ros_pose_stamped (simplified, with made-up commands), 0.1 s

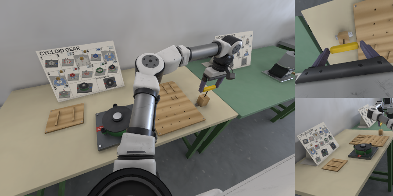R 591 -506 117, 0 0 -100, 0 100 0, 96. Base. Camera 246 -27 535, 66 -24 -72, -34 -94 0
pose: {position: {x: 0.5906, y: -0.5059, z: 0.1168}, orientation: {x: 0.000, y: -1.000, z: 0.001, w: 0.001}}
gripper: {position: 0.0956}
base: {forward: 0.0000, left: 0.0000, turn_left: 0.000}

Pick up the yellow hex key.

pose: {position: {x: 0.5900, y: -0.5056, z: 0.0985}, orientation: {x: 0.000, y: -1.000, z: 0.001, w: 0.001}}
